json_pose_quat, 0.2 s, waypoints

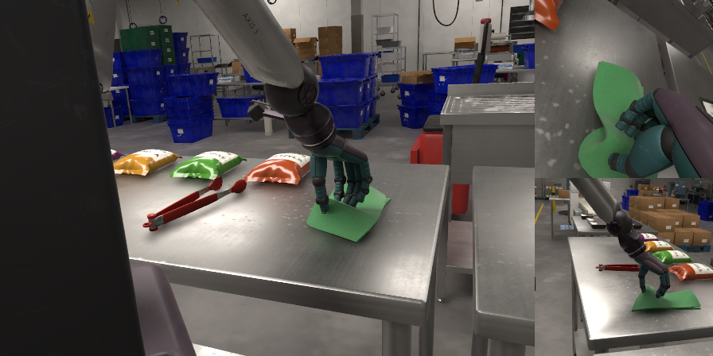R 315 -424 36, 0 0 -100, 43 -90 0, 27, tips 15 23 125, 21 65 126, 4 64 126, -13 63 122, -28 64 109. Camera -332 -66 297, 90 -33 -27, -36 -93 -7
{"arm": {"position": [0.315, -0.424, 0.036], "rotation": [0.001, -0.976, -0.218, 0.001], "gripper": 0.027, "thumb": [0.015, 0.023, 0.125], "index": [0.021, 0.065, 0.126], "middle": [0.004, 0.064, 0.126], "ring": [-0.013, 0.063, 0.122], "little": [-0.028, 0.064, 0.109]}}

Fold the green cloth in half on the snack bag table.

{"arm": {"gripper": 0.000, "thumb": [0.019, 0.062, 0.110], "index": [0.020, 0.040, 0.117], "middle": [0.004, 0.051, 0.121], "ring": [-0.013, 0.055, 0.122], "little": [-0.028, 0.057, 0.109]}}
